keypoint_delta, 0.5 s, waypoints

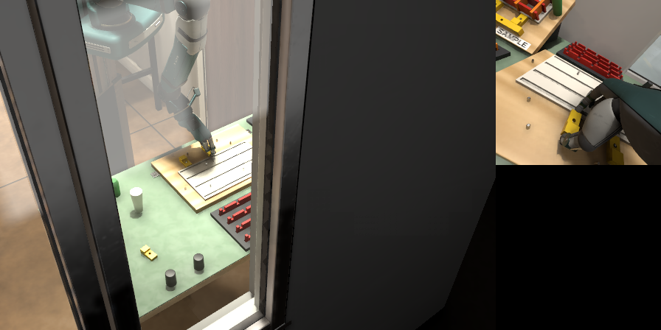R -121 1234 1494, 21 96 16, 57 1 -82, 29, tips 15 16 124, 16 75 125, 6 44 69. Base. Camera 1257, 1 66 75, 100 -1 0

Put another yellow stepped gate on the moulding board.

R499484499493500509506500488t500492500i500509500m500500502 B500500500
